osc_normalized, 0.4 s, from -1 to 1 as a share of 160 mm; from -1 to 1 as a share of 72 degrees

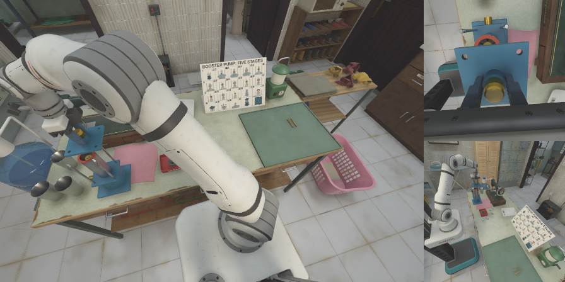R 462 457 340, 0 -1 -100, 100 -4 0, 36. Base. Camera -6 129 801, 56 -17 -81, -30 -96 0

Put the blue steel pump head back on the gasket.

[-0.058, 0.200, -0.061, 0.000, 0.000, 0.000, 1.00, 0.000, 0.000, 0.000]
